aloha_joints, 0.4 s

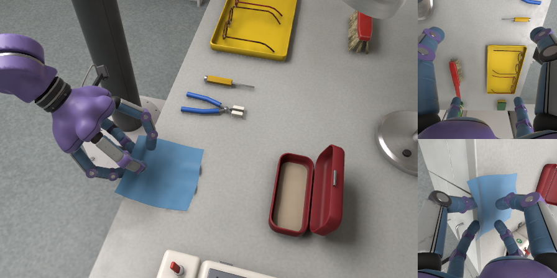R joints -3 60 103 84 -64 52, 618 -474 27, 60 21 -77, 75 -48 45, 52, tips 0 -37 176, 35 0 175, 0 34 175, -35 0 175. L joints 91 -23 19 125 142 -147, 736 -40 297, 0 0 -100, -42 -91 0, 195, tips 0 110 179, 110 0 179, 0 -110 179, -110 0 179. Camera 952 -718 622, -33 49 -81, 83 55 0
[1.597, -0.402, 0.327, 2.181, 2.484, -2.570, 1.00, 0.000, 0.110, 0.179, 0.110, 0.000, 0.179, 0.000, -0.110, 0.179, -0.110, 0.000, 0.179, -0.056, 1.042, 1.797, 1.458, -1.112, 0.905, 0.27, 0.000, -0.037, 0.176, 0.035, 0.000, 0.175, 0.000, 0.034, 0.175, -0.035, 0.000, 0.175]

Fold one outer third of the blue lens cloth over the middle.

[1.598, -0.402, 0.325, 2.182, 2.482, -2.569, 1.00, 0.000, 0.110, 0.179, 0.110, 0.000, 0.179, 0.000, -0.110, 0.179, -0.110, 0.000, 0.179, -0.050, 1.037, 1.794, 1.464, -1.136, 0.910, 0.20, 0.000, -0.031, 0.176, 0.029, 0.000, 0.174, 0.000, 0.028, 0.174, -0.029, 0.000, 0.174]
